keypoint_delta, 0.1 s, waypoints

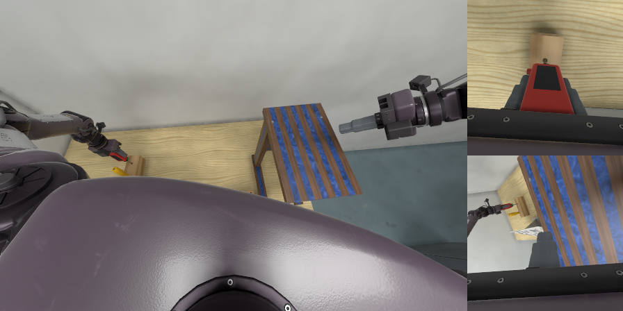R 296 343 243, -68 71 17, 69 71 -18, 0. L -592 727 347, 0 100 0, 100 0 8, 42. Base. Camera 911, 0 90 43, 100 0 0

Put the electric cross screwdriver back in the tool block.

R499500499501499501501499501 L499521500492499499512500500 B500500500
